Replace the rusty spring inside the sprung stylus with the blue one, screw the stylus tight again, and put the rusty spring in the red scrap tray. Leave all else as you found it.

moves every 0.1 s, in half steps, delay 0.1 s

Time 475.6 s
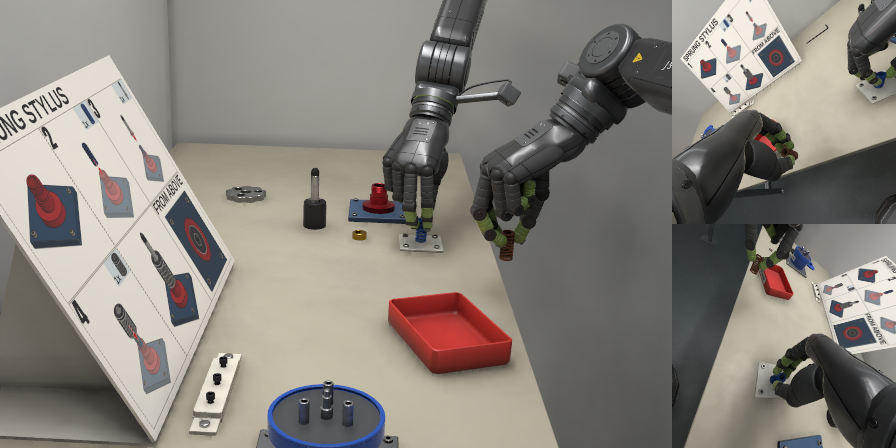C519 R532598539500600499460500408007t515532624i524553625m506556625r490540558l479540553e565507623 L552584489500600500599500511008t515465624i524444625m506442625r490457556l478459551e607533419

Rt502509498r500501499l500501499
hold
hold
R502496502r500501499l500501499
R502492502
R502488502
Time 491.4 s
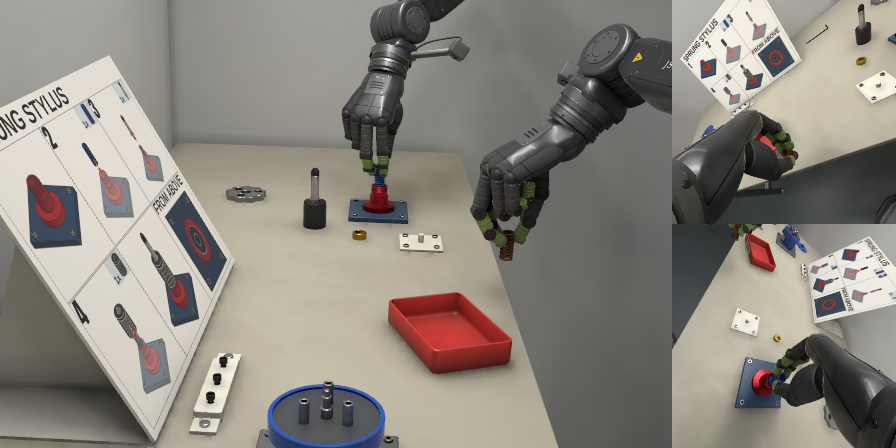C519 R518588571500600506460506409007t516532624i524553625m506555625r489543556l478542551e576507642 L552584489500600500599500511008t515466624i524444625m506441625r490458558l479459553e607533419

hold
R502500500
hold
hold
R502500498
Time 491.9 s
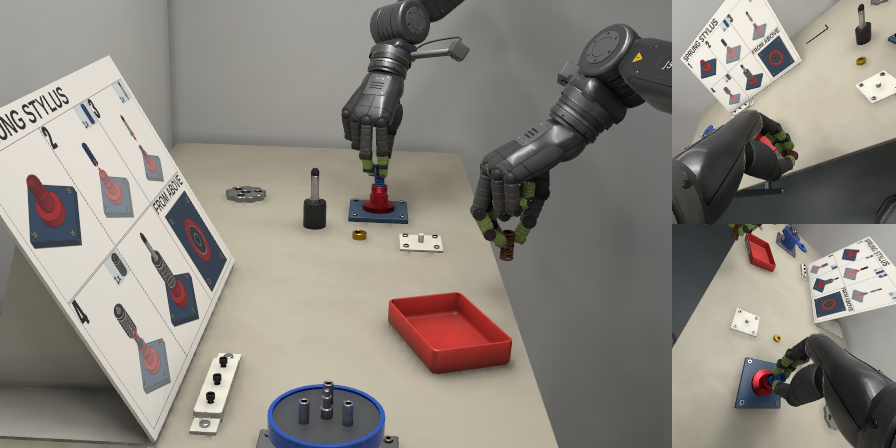C519 R518588571500600506460506409007t516532624i524553625m506556625r489543556l478542551e576507642 L552584489500600500599500511009t515466624i524444625m506441625r490458558l479459553e607533419

hold
hold
Lm500504498
hold
R502500500 Lt500493498l500500499
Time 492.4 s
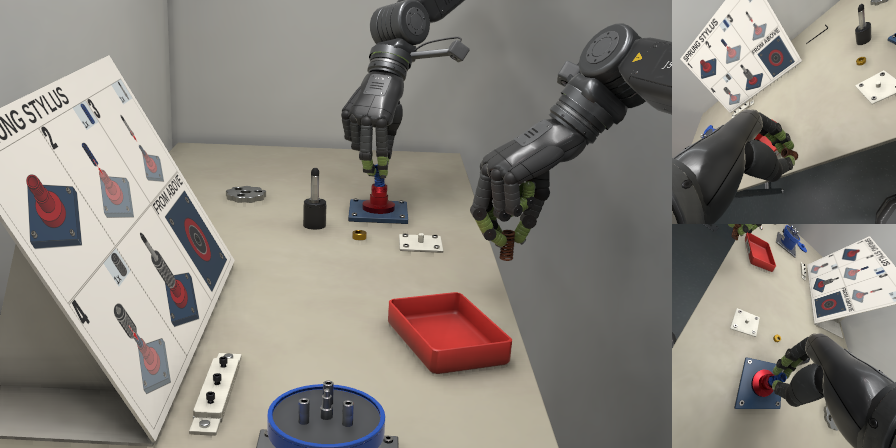C519 R518588571501600506460506409007t516532624i524553625m506556625r489543556l478542551e575507642 L552584489500600500599500511009t515466624i524444625m506442625r490458558l479459553e607533419

hold
Lr500499499
R502502500
Lt501492498
R504502500
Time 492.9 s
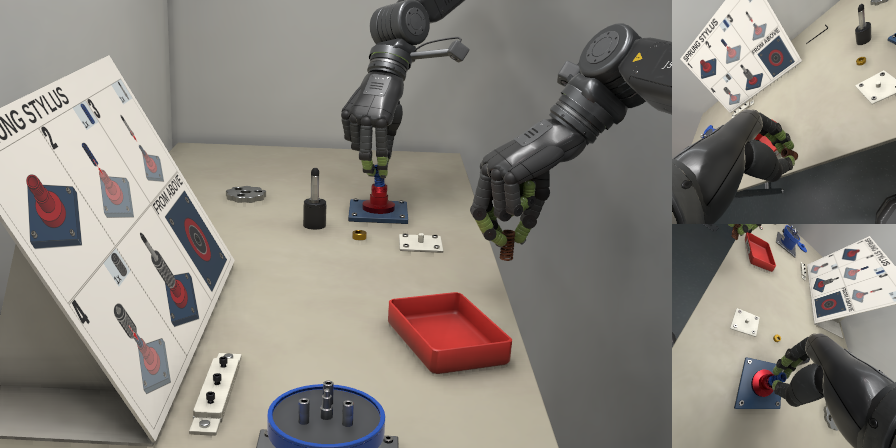C519 R518588571500600506460506409007t516533624i524553625m506556625r489543556l478542551e575507642 L552584489500600500599500511008t515466624i524444625m506442625r490457557l478459552e607533419

Lr500500499
Li499504498
Lm500505498l500500499
Li499504499
hold
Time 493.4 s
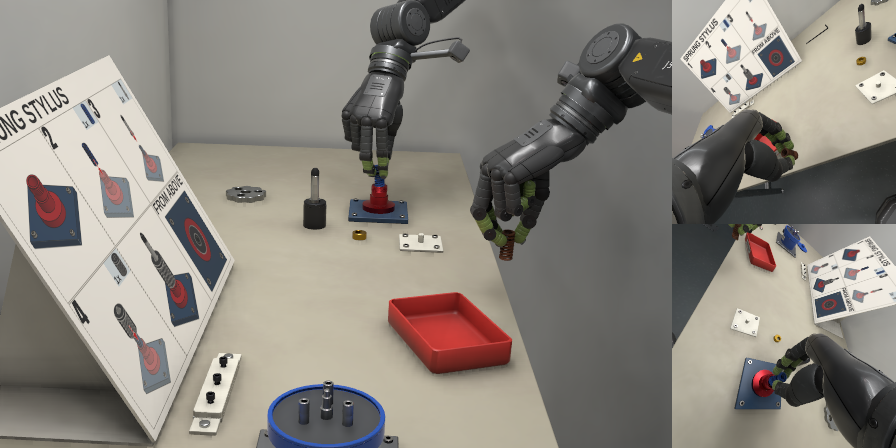C519 R518588571500600506460506408007t516533624i525553625m506556625r489543556l478542551e575508642 L552584489500600500599500511008t515466624i524444625m506442625r490457557l478459551e607533419

hold
hold
R502500500
R502498500
hold
R502496500
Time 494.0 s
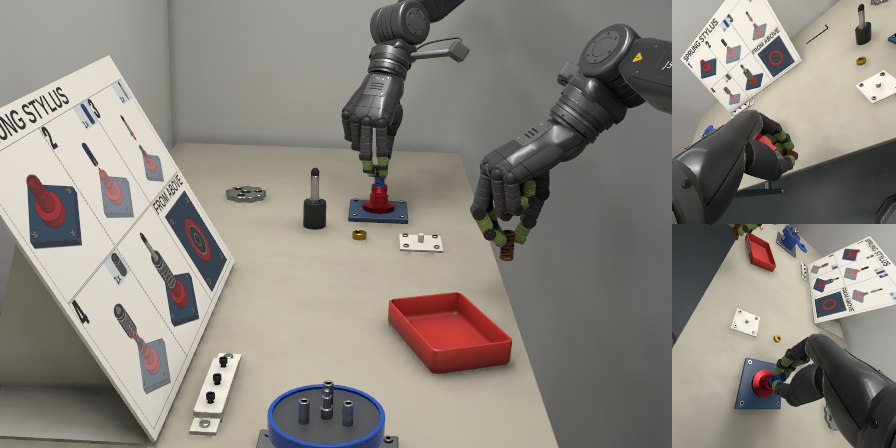C519 R518588571501600506460506408007t516533624i525553625m506556625r489543556l478542551e575508642 L552584489500600500599500511008t515466624i524444626m507442625r490457556l478459551e607533419

hold
hold
R502496500
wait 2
Rt501509497i498496499m500496498
hold
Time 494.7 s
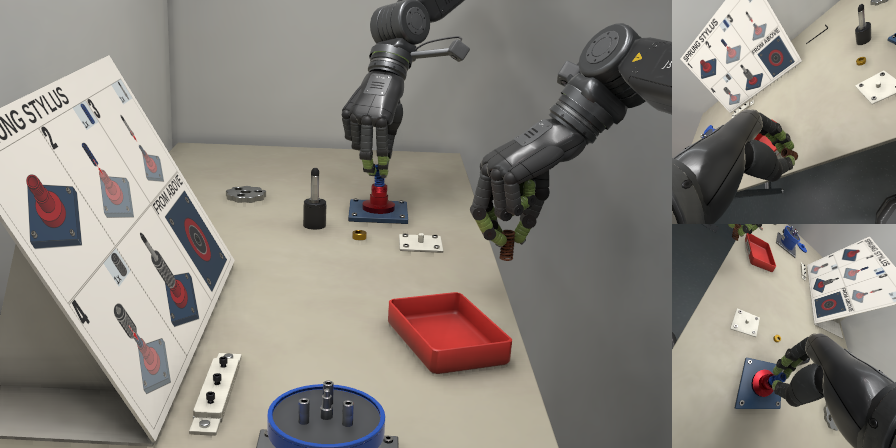C519 R518588571501600506460506408007t516533624i525553625m506556625r489543556l478542551e575507642 L552584489500600500599500511008t515466624i524444626m507442625r490457556l478459551e607533419

hold
R500498500
hold
R502500500e498498498
R502500500e498498498
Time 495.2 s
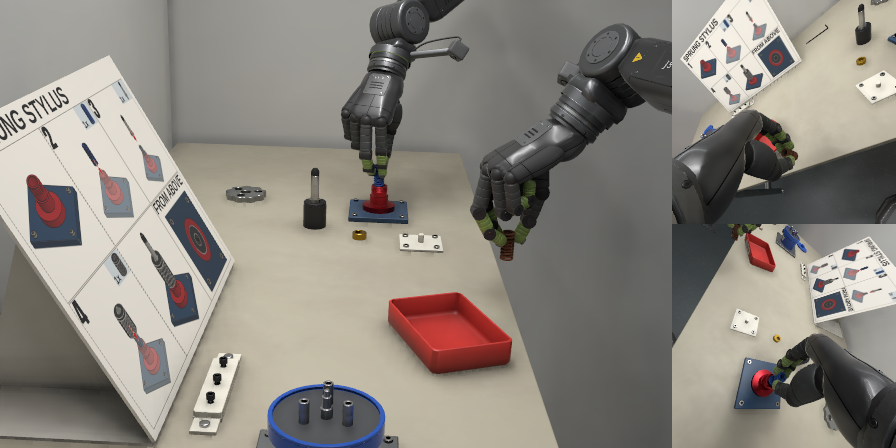C519 R518588571501600506460506409007t516533624i524554626m507556625r489543556l478542551e575507642 L552584489500600500599500511008t515466624i524444626m507442625r490457556l478459551e607533419

R502500500e498498498
Re498500498
R502500502
hold
R504500502
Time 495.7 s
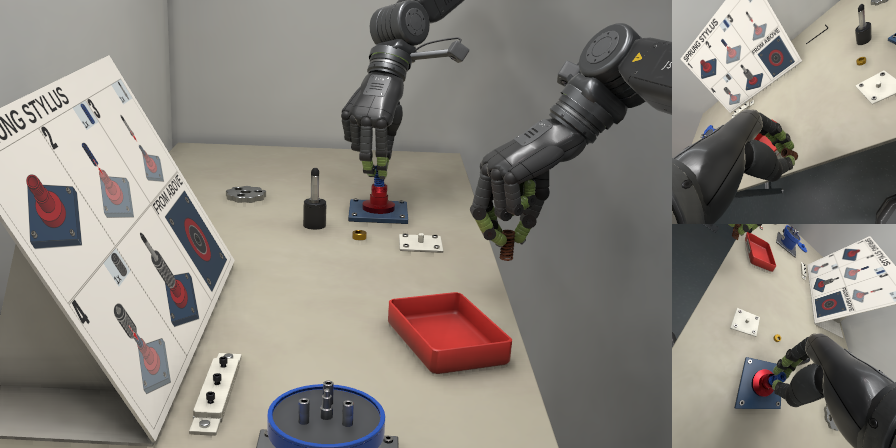C519 R518588571501600506460506408007t516533624i524554626m507556625r489543556l478542551e575507642 L552584489500600500599500511008t515466624i524444626m507442625r490457556l478459551e607533419

hold
hold
R502500502
hold
hold
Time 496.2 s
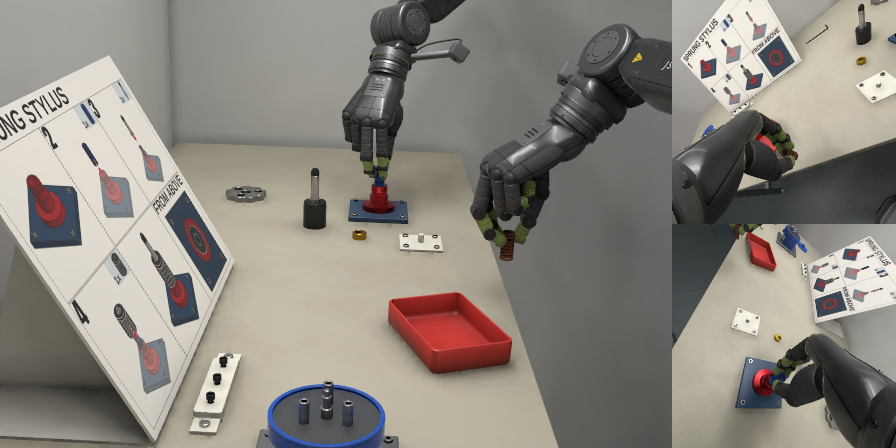C519 R518589571501600506460506408007t516533624i524554626m507556625r489543556l478542551e575507642 L552584489500600500599500511008t515466624i524444626m507442625r490457556l478459551e607533419

R502498500
hold
hold
hold
hold
Lt502491498r500499499l500499500
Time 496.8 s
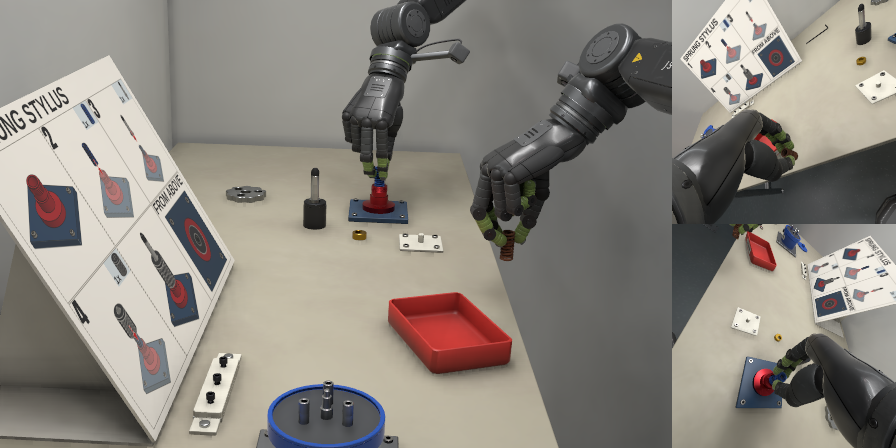C519 R518589571501600506460506408007t516533624i524554626m507556625r489543556l478542551e575507642 L552584489500600500599500511008t515466624i524444626m507442625r490457556l478459551e607533419

R504500500
hold
R504502500
R502502502
R502504500 Lt501493498m500504499
